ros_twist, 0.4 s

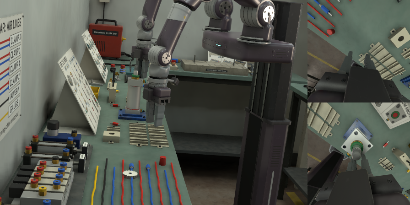R 407 -141 182, 0 0 -100, 66 -75 -1, 18. L 474 338 111, 0 0 -100, 34 -94 0, 39. Base. Camera 930 1868 543, -27 -93 -22, -96 26 9

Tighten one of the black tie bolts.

right_twist: {linear: {x: 0.005, y: -0.004, z: 0.000}, angular: {x: 0.00, y: -0.01, z: 1.09}}
right_gripper: {position: 0.000}
left_twist: {linear: {x: -0.001, y: 0.000, z: 0.000}, angular: {x: 0.00, y: 0.00, z: 0.00}}
left_gripper: {position: 0.039}
cmd_vel: {linear: {x: 0.000, y: 0.000}, angular: {z: 0.000}}
